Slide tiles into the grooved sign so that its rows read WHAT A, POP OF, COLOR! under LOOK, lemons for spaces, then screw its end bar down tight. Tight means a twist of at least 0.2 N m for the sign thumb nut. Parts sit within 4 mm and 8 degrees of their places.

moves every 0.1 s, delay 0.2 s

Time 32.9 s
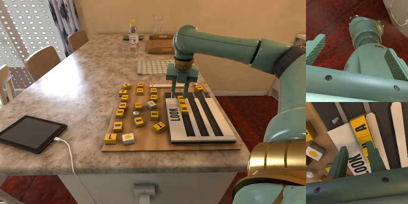C536 R524584375500600501598500478034e586532336 L426523237500600500571500570110e394496178 E455536

R468508450499534500500e485489507
R474510458499529500500
R483507473499519500500
R491504485499510501500
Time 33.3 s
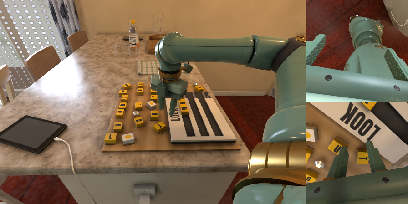C536 R509586351500600501571500429034e579526339 L426523237500600500571500570110e394496178 E455536

R497502494
hold
hold
hold
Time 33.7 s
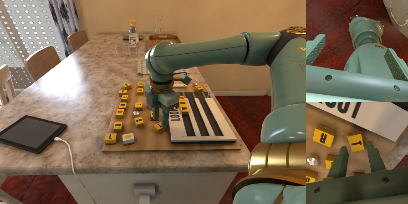C536 R505587346500600501561500420034e577524339 L426523237500600500571500570110e394496178 E455536

hold
R500502500
R500505501500501500500
R501510501
R501514501
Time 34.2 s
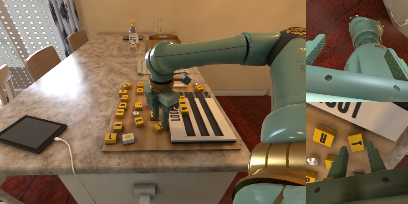C536 R505588346500600500560500420034e577525339 L426523237500600500571500570110e394496178 E455536

R501511500
R500506500
R500503500
R500501500500500500466
